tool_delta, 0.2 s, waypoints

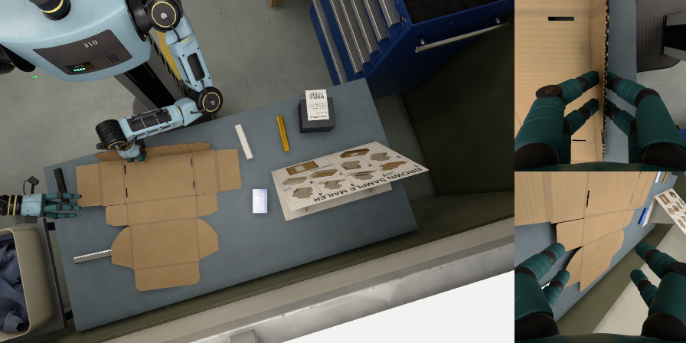R -592 958 8, 79 61 -2, 59 -76 26, 76, tips 18 -46 131, 19 46 131, -19 46 131, -19 -46 131. L -423 1033 205, -5 100 -1, -11 1 99, 0, tips 19 5 131, 19 -7 131, -19 -7 130, -19 6 130. Base. Camera 1110, 0 99 13, 100 0 0

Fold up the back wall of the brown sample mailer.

R500500500500500500499t500500500i500500500m500500500r500500500 L501514490499504501501t500475484i500535474m500535474r500466474 B500500500
